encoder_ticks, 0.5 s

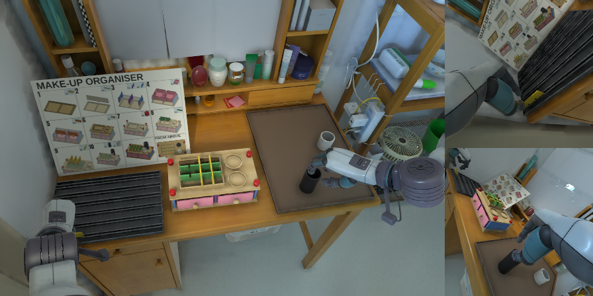R joints 77 44 -109 128 -10 -63 85, 531 -7 890, 38 8 -92, 80 48 37, 12, tips 21 35 153, 23 81 155, 9 55 93. L joints 17 57 -11 82 38 -33 -6, 671 687 818, 21 38 -90, -97 19 -15, 5, tips 21 -40 153, 24 -76 155, 9 -54 93. Torso joints 545. Base. Camera 223 442 1605, 55 -26 -79, -39 -92 4
2928,2549,809,3502,1930,1328,3012,12,21,35,153,23,81,155,9,55,93,2240,2692,1928,2984,2475,1673,1976,5,21,-40,153,24,-76,155,9,-54,93,545,0,0,2048

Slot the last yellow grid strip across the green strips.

2928,2549,809,3502,1929,1328,3012,12,22,36,153,23,81,155,9,54,93,2243,2670,1921,2956,2459,1695,1973,5,21,-41,153,23,-75,154,9,-54,93,545,0,0,2048
